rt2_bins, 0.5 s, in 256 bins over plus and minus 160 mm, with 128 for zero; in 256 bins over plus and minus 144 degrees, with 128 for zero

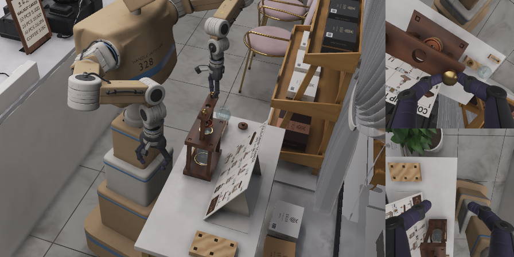R 322 -352 382, 0 0 -100, -98 -18 0, 59, tips 0 -39 146, 0 37 147. L 303 137 374, 0 0 -100, -69 72 0, 19, tips 0 18 144, 0 -17 145. Base. Camera 915 -1233 1483, -34 67 -66, 87 49 5

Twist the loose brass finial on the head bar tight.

0 128 128 128 128 128 128 135 128 128 128 128 128 128 128 128 128 128 128 74 245 128 132 131 128 124 133 128 128 128
